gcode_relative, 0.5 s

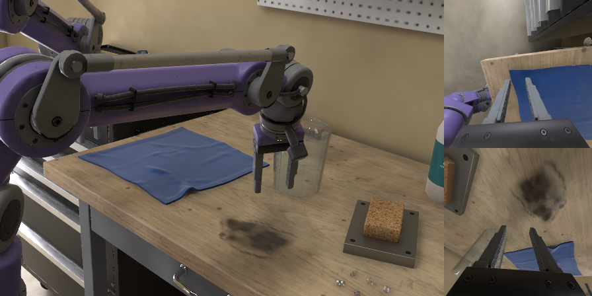R 437 315 82, 4 34 -94, -98 -16 -10, 51. L 33 596 57, 0 0 -100, 73 68 0, 32. Camera 307 -589 520, 3 93 -38, 100 -2 4

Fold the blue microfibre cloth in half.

T1 G91 G1 X-109.0 Y42.3 Z-8.0 A-10.7 B-0.2 C17.4 S40.0
T2 G91 G1 X-0.3 Y0.6 Z-21.4
